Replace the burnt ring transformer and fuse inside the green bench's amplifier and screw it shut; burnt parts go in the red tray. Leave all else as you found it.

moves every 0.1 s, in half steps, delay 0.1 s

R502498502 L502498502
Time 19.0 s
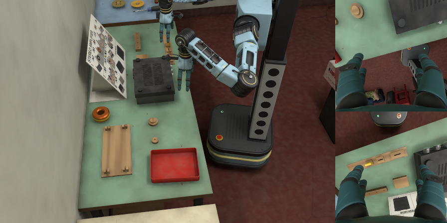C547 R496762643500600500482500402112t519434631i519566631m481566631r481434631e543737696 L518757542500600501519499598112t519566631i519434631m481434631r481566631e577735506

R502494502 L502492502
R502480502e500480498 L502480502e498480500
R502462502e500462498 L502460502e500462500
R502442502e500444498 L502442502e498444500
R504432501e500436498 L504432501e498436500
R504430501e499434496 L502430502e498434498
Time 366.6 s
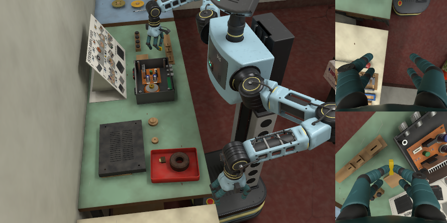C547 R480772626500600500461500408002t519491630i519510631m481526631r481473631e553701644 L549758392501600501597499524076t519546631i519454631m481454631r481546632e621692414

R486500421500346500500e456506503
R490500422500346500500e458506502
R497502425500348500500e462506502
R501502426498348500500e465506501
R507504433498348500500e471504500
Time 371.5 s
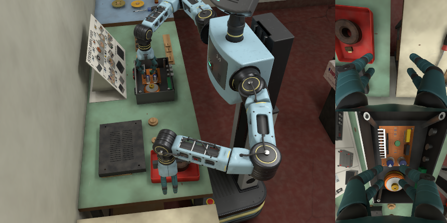C547 R468774580501600501599499512032t518476631i519524631m481525631r481476631e518708640 L494767413502600500502500400076t519546631i519454631m481454631r481546632e571712394

R425494344 L353522569498642502500e350528553
R427494343 L354520566499642504500
R426496346e385516368 L356520564499642504500
R422500347 L361522559499638504500
R420500349 L383536548499616504500
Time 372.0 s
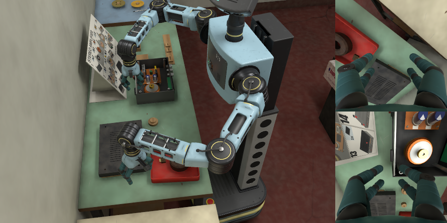C547 R453774549502600501599498512032t518476631i519524631m481524631r481476631e490713618 L464771427501600500418501442076t519546631i519454631m481454631r481546632e540719404

R423504352 L411546536499588504500
R438520374 L449538521499554504500
R455536401 L475522509
R475534440 L494508501
R488522472 L500502500498502502500
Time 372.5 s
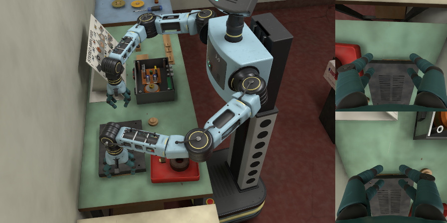C547 R440776525502600501599498512032t518476631i519524631m481524631r481476631e477716591 L449778433500600500401500487076t519546631i519454631m481454631r481546632e525720417

R496510493499498504500
hold
hold
hold
hold
hold
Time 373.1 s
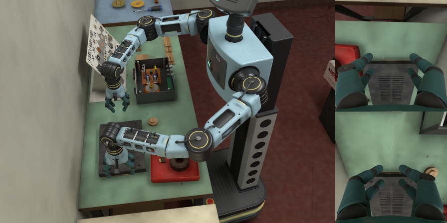C547 R438779521500600500599500513032t518476631i519524631m481524631r481476631e476717587 L449779433499600499401499488076t519546631i519454631m481454631r481546632e525721417

hold
R503498504
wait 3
R504522497t500494500i500506500m500506500r500494500 L503520504
R503544493t500482500i500518500m500518500r500482500 L502542508
R503562493t500479500i500521500m500521500r500479500 L502562508
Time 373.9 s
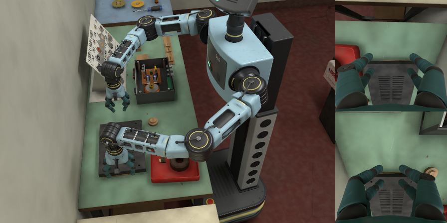C547 R438779522500600500599500513032t518476631i519524631m481524631r481476631e476718587 L449779433499600499401499488076t519546631i519454631m481454631r481546632e525721417

R500566492t500484500r500483500 L501568506
R501560496 L501564504
R501552496e503518485 L501554504
R504540497e501512485 L501542506
R504528497 L502530508
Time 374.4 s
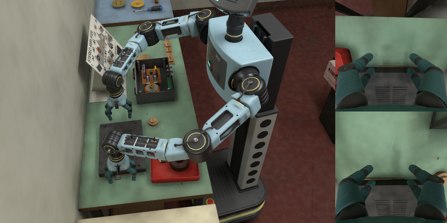C547 R438791520500600501599500513074t518454631i519545631m481545631r481455631e477723584 L449790434500600499401500488076t519546631i519454631m481454631r481546632e524726420

R503516495 L502518508
R503508495 L502508510
R503504493
L502500508
R503500495 L502500508
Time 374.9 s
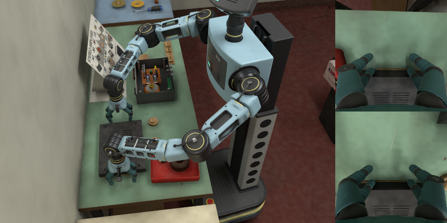C547 R439796519500600500599500513075t518454631i519546631m481546631r481454631e477724582 L448796435499600499401499488076t519546631i519454631m481454631r481546632e524728421

R503500495 L502500508
R503498495 L502500508r500501499
R503498495 L502498508
L502498508
R503498495 L502498508
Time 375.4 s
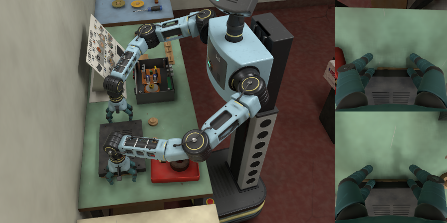C547 R439796518500600501599500513075t518454631i519546631m481546631r481454631e477724581 L448796436499600499401499488076t519546631i519454631m481454631r481546631e524728422

L502498508m500501500
R505498495r500499500 L502498510
hold
R505498493
L500498512
R504496491 Lr500500501
hold
L500498512m500500501
Rm500501500 L501498514
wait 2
R504484491m500501499 L499486515
R504470491 L499472515
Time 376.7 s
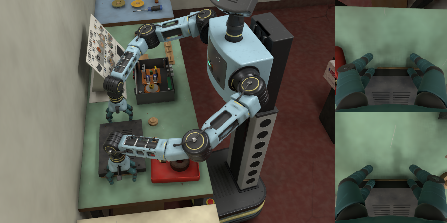C547 R439796518500600501599500512075t518454631i519546631m481546631r481454631e477724581 L448796436499600499401499488076t519546631i519454631m481454632r481546632e524728422

R504448491r500499499 L501452514
R504430491 L503432514m500500499r500500499e498470490
R509414494m500502500 L508416519
R515406501 L511406526
R528410517r500499500 L523410542
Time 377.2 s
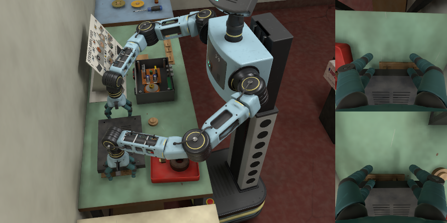C547 R439789518500600501599500512075t518454631i519546631m481546631r481454631e476720583 L448789436499600498401499488076t519546631i519454631m481454632r481546631e524724420

R542422534498500498500 L534422558
R555442550 L548440576
R561462561 L557458588
R565476568e525488581 L560472596
R566482572e531488583 L561482598
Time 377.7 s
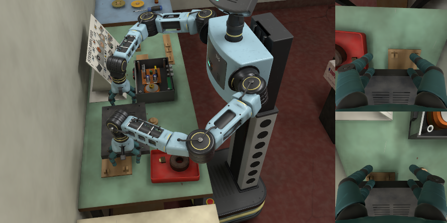C547 R444774525499600501599500512075t518454631i519546631m481546631r481454631e478715595 L454774444499600498401499488076t519546631i519454631m481454631r481546631e527720415

R564486575e535484581 L560488602
R561486577m500502500r500498501e541486579 L556490603
R555486581e547488578 L552488606r500501500
R552488583 L547488609e475502528
R546490587r500499500 L541490610
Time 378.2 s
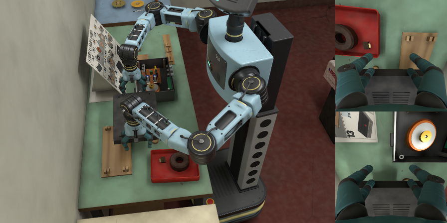C547 R456772542499600501599501512075t518454631i519546631m481546631r481454631e486713613 L465772460499600498401499488076t519546631i519454631m481454631r481546631e527722415

R542494587m500502500 L535492611
R534496589 L529492612
R529496592500500498500 L525494613
R525498593 L521494614
R523498593 L519496614
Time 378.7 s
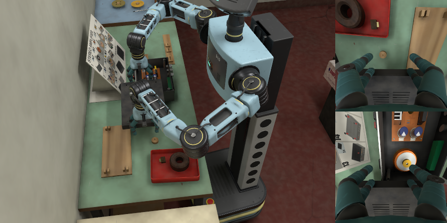C547 R463771563500600500599500512075t518454631i519546631m481546631r481453632e500710629 L472771482499600498401499488076t519546631i519454631m481454631r481546631e521723423

R521498594r500500499 L517496615
R519496594m500503500 L515496615
R517496594 L515496613r500501501
R517496594 L515496613502502502500m500501501
R519494594 L514496611
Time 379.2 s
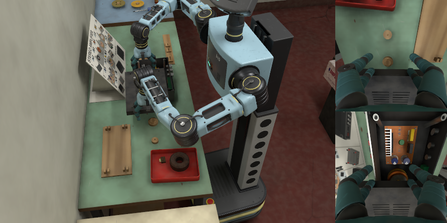C547 R466771584500600500599500512075t518454631i519546631m481546631r481454631e517707639 L475771502500600498401499489076t519546631i519454631m481454631r481546631e514724437

R519492594 L514496611r500502500
R519490592 L517496613m500501500
R519490592m500502499 L517496613
R520492590e569490510 L517494613r500501499
R520496588 L516496609
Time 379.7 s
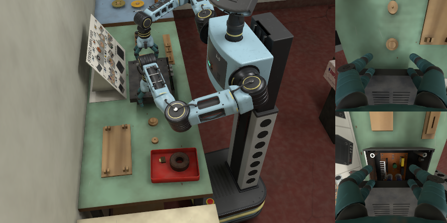C547 R469770604501600500599499511075t518454631i519546631m481546631r481454631e533703644 L477771523500600497401499490076t519546631i519454631m481454632r481546632e509724454

R518508576r500499500 L514504597
R514518560500500500500 L513514583m500501499
R511526536m500502500 L510522559
R507528515 L508524537
R506520499 L504518522
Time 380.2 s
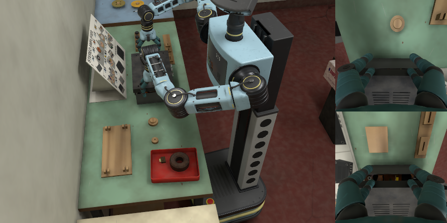C547 R471772620500600500599500511075t518454631i519546631m481546631r481454631e542702644 L479772538500600497401500490076t519546631i519454631m481454631r481546631e509724469

hold
hold
hold
hold
R503504487498498500500 L506502509
R503510485 L508508509
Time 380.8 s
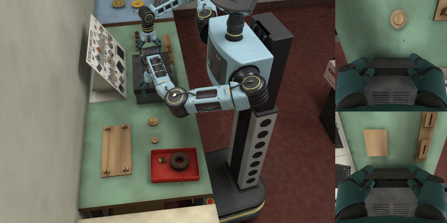C547 R472775622500600501599499511075t518454631i519546631m481546631r481454631e542701644 L480776541499600498401499490076t519546631i519454631m481454631r481546631e509725470

R503510485r500500501 L508512509m500500501
R503506485 L506512509
R503502485 L504512509
R503502487 L504510509
Rr500500499
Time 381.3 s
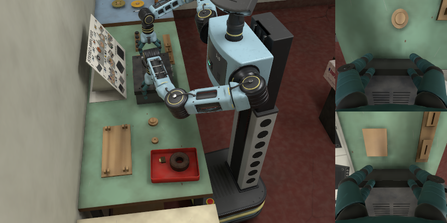C547 R472777622500600501599500511075t518454631i519546631m481547631r481454632e542702644 L480779541500600498401499489076t519546631i519454631m481454632r481546631e510726470

R502500489 L502502512
R502498491 L502498512m500499499
R502498491 L503496514
R504502491m500501500r500499500 L504496511
R504508491 L504496511
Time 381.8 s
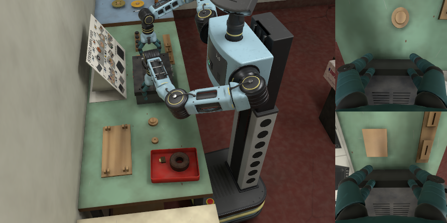C547 R471778622500600501599500511075t518454631i519546631m481547631r481455631e542702644 L480780541500600498401499489076t519546631i519454631m481454631r481546631e510727470

R504512489 L502498512
R502514489m500500499 L502498512
R502510489
hold
Rr500499500
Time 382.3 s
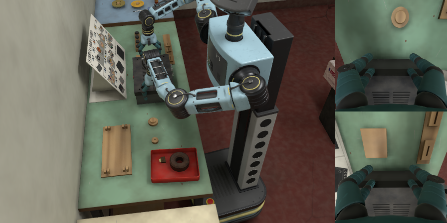C547 R471780622500600501599499511075t518454631i519546631m481547631r481454631e541702644 L480780541499600498401499489076t519546631i519454631m481454631r481546631e510727471

Lr500500499
Rr500498500 Lm500499500
Rm500500501
hold
R502500487 L504500511502500500500r500500501
R500504488500500498500m500499500 L504504511504500497500
R498508488499500496500 L504508511
R498510488 L502510510504500497500
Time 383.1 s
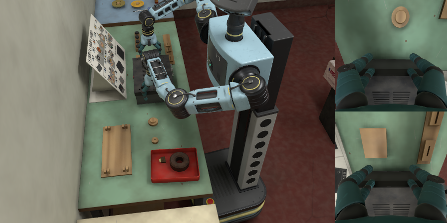C547 R471781622501600501599499511075t518454631i519546631m481546631r481454631e540702644 L480781541500600498401500489076t519546631i519454631m481454631r481546631e510727471

Rr500498499
R502502489498500498500 L504502511
L506500511502500500500m500498501
R506498491 L509498513
hold
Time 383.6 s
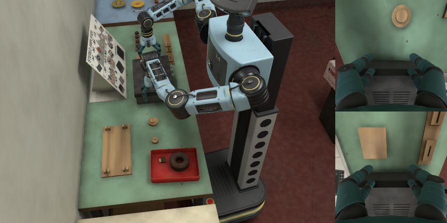C547 R471783622503600501599497511075t518454631i519546631m481546631r481454631e538702644 L480783541502600499401502489076t519546631i519454631m481455631r481547631e510728471

R506498491 Lm500498500
R506500489498500502500 L507498513
R504500489499500504500 L507500513501500504500m500497499r500498499
R504502489 L507502513501500506500
R502502489499498506500 L507502513501500506500
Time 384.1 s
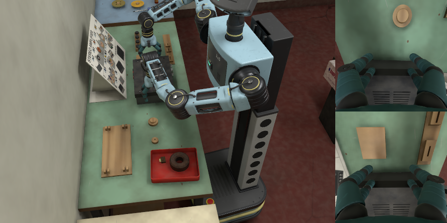C547 R472783623503600501599497511075t518454631i519546631m481546631r481454631e539702644 L480783541502600499401502489076t519546631i519454631m481455632r481547631e510728471

Lr500498500
R500502490 L504500511
Rr500498500
R500500490498500500500 L504500511502500502500m500497499
Rr500498501
